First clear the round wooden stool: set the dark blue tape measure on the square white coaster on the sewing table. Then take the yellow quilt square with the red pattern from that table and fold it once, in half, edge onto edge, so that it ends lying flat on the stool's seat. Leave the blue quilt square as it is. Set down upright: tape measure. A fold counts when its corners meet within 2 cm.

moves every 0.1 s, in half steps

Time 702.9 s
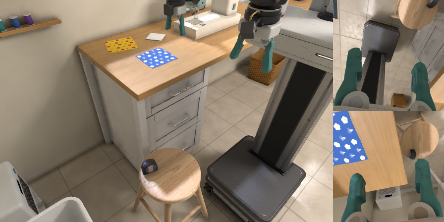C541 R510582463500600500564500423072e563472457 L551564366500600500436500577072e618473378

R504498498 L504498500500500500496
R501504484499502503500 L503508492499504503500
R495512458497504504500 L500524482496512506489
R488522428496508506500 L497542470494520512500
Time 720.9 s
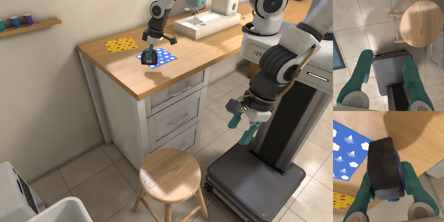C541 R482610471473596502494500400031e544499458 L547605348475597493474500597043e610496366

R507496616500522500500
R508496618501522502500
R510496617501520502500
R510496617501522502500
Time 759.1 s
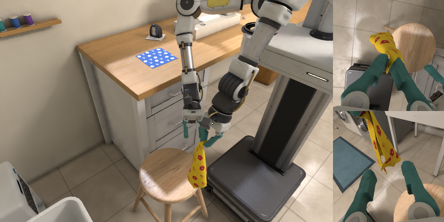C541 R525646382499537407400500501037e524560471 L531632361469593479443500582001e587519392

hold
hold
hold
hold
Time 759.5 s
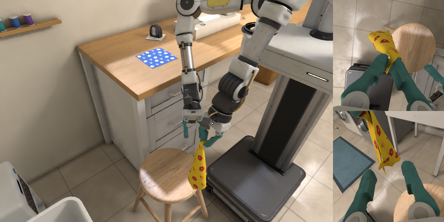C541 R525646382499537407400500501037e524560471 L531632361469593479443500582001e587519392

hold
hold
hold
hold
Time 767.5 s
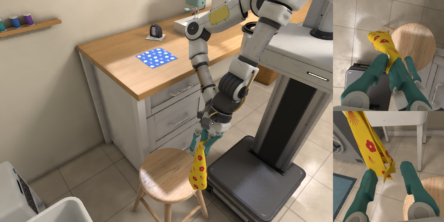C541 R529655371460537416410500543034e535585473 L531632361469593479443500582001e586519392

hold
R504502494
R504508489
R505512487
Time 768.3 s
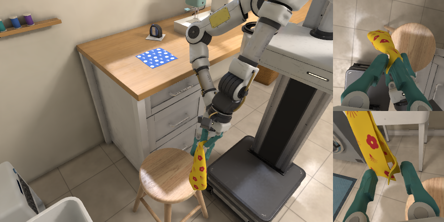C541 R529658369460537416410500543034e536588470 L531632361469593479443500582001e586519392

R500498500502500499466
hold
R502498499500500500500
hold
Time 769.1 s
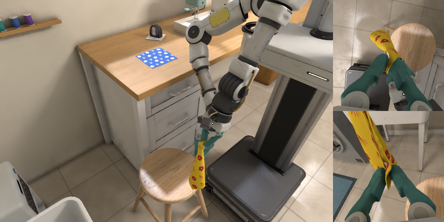C541 R529658369461537416410500543002e535588470 L531632361469593479443500582001e586519392

hold
hold
hold
hold
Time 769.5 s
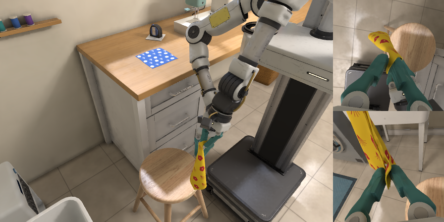C541 R529658368461537416410500543002e535588470 L531632361469593479443500582001e586519392

hold
hold
hold
hold
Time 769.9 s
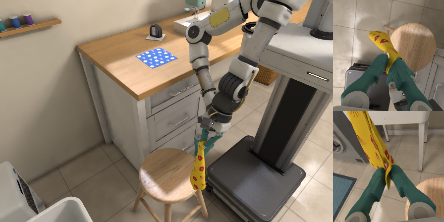C541 R529658368461537416410500543002e535588470 L531632361469593479443500582001e586519392

hold
hold
hold
hold
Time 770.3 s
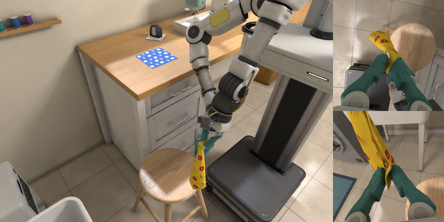C541 R529658368461537416410500543002e535588470 L531632361469593479443500582001e586519392

hold
hold
hold
hold
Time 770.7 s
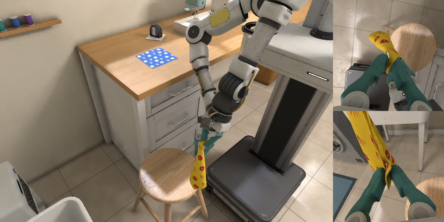C541 R529658368461537416410500543002e535588470 L531632361469593479443500582001e586519392

hold
hold
hold
hold
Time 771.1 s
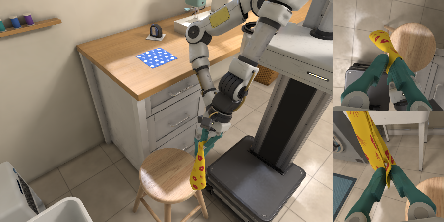C541 R529658368461537416410500543002e535588470 L531632361469593479443500582001e586519392

hold
hold
hold
hold
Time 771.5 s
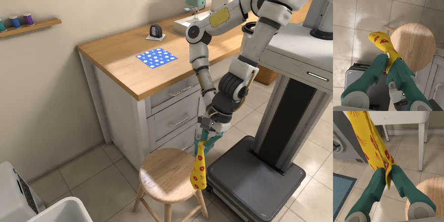C541 R529658368461537416410500543002e535588470 L531632361469593479443500582001e586519392

hold
hold
hold
hold
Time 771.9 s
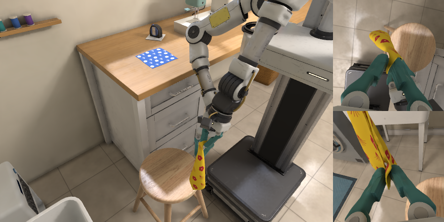C541 R529658368461537416410500543002e535588470 L531632361469593479443500582001e586519392

hold
hold
hold
hold
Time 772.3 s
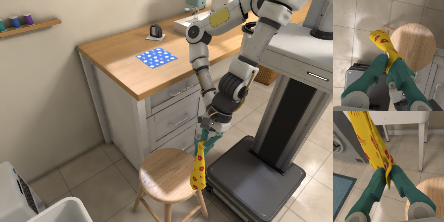C541 R529658368461537416410500543002e535588470 L531632361469593479443500582001e586519392

hold
hold
hold
hold
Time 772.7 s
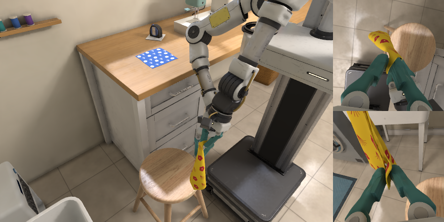C541 R529658368461537416410500543002e535588470 L531632361469593479443500582001e586519392

hold
hold
hold
R503496501500500500518
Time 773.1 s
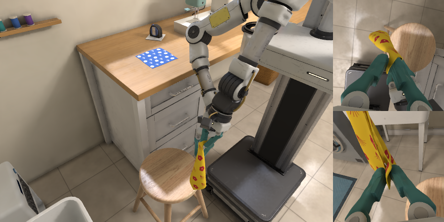C541 R529658368461537416410500543002e535588470 L531632361469593479443500582001e586519392

R502496504500500500520
R503494505
R503494505
R503494507
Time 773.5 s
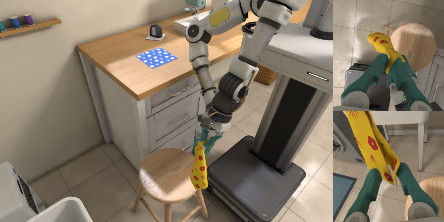C541 R529657369461537416410500543022e535587471 L531632361469593479443500582001e586519392

R503496507
hold
hold
hold
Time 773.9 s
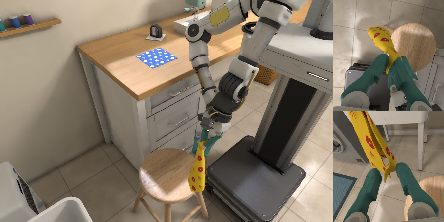C541 R530657370461537416410500543022e535586472 L531632361469593479443500582001e586519392

hold
hold
hold
hold
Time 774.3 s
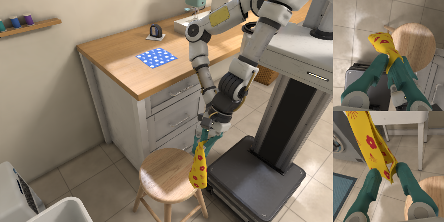C541 R530657370461537416410500543022e535586472 L531632361469593479443500582001e586519392

hold
hold
hold
hold
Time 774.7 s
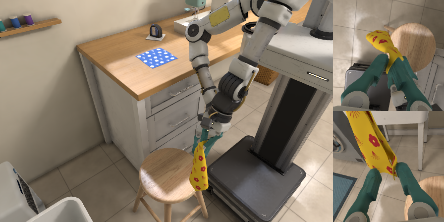C541 R530657370461537416410500543022e535586472 L531632361469593479443500582001e586519392

hold
hold
R498498501501500502494
R495498503501500502478
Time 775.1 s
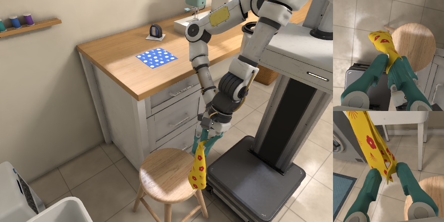C541 R529657370460538416410500543022e535586472 L531632361469593479443500582001e586519392

R492498502
hold
hold
hold
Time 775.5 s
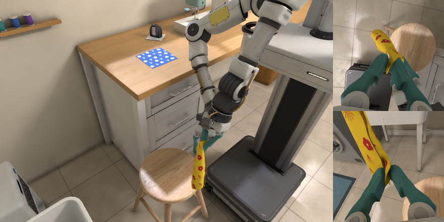C541 R528657371460538416410500543001e535586472 L531632361469593479443500582001e586519392

hold
hold
hold
hold
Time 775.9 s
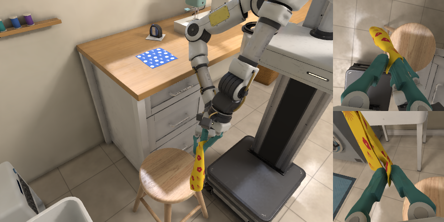C541 R528657371460538416410500543001e535586472 L531632361469593479443500582001e586519392

hold
hold
hold
hold
